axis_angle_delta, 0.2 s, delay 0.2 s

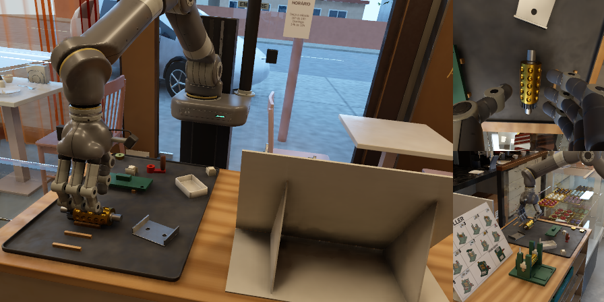R 721 -99 74, 0 0 -100, 100 -1 0, 51, tips 0 -39 176, 30 37 178, 0 36 178, -30 37 178. Base. Camera 1291 245 464, -91 -10 -39, -14 99 9

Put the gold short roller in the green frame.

position: 0.3 -0.4 -2.5; gripper: 5.2; thumb: 0.0 -0.1 0.0; index: 0.0 0.0 0.0; middle: 0.0 0.0 0.0; ring: 0.0 0.0 0.0
base: 0.0 0.0 0.0
